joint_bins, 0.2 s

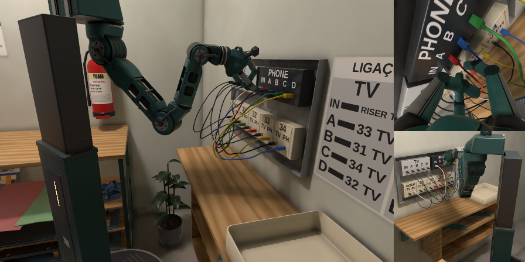R joints 72 38 123 36 -78 169, 363 -470 401, 58 -44 -69, -55 41 -73, 27, tips 0 30 106, 16 9 152, -16 9 152. Torso joints 734. Base. Camera -421 -826 493, 75 60 -30, 63 -78 1

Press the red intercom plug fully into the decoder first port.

125 126 119 126 137 123 47 128 128 128 128 128 128 128 128 128 128 128 128 128
